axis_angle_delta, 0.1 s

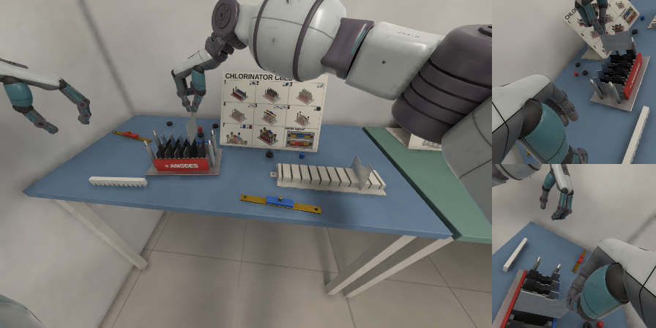R 685 392 210, -7 12 -99, -13 98 13, 0, tips 21 51 152, 25 65 154, 9 55 78. L 470 661 204, 0 0 -100, -97 26 0, 50, tips 22 -23 153, 30 -93 154, 6 -93 154. Camera 256 31 415, 71 28 -65, 37 -93 0

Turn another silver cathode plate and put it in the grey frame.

right position: 0.1 0.0 0.2; thumb: 0.8 3.0 -1.3; index: 0.6 -3.0 -1.5; middle: 0.0 -0.1 0.1
left position: 0.1 0.1 0.2; gripper: 5.0; thumb: 0.0 0.0 0.0; index: 0.0 0.1 0.0; middle: 0.0 0.0 0.0
